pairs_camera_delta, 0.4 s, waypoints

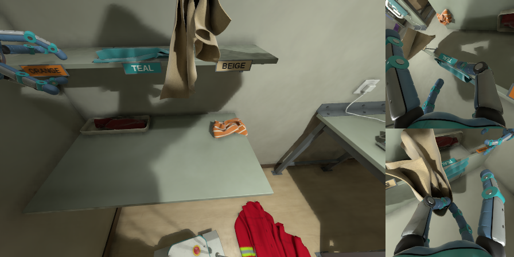R -4 -253 192, -59 2 81, -42 -86 -29, 0, tips 0 -7 121, 75 0 122, 0 4 119, -75 0 122. L -295 -134 285, 70 -6 71, -45 73 51, 40, tips 0 27 123, 96 0 108, 0 -26 123, -96 0 109. Base. Head -15 45. Camera 1274, 0 -71 -71

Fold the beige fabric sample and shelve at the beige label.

R: position x=+2 y=-16 z=-15 rotation rx=+0.0 ry=+0.1 rz=+0.0 thumb thumb_x=+0 thumb_y=+24 thumb_z=-19 index index_x=+0 index_y=+0 index_z=+0 middle middle_x=+0 middle_y=-28 middle_z=-26 ring ring_x=-1 ring_y=+0 ring_z=+0 | L: position x=+36 y=+6 z=-7 rotation rx=+14.2 ry=+9.5 rz=+3.4 grip=-1 thumb thumb_x=+0 thumb_y=+0 thumb_z=+0 index index_x=+0 index_y=+0 index_z=+0 middle middle_x=+0 middle_y=+1 middle_z=+0 ring ring_x=+0 ring_y=+0 ring_z=+0
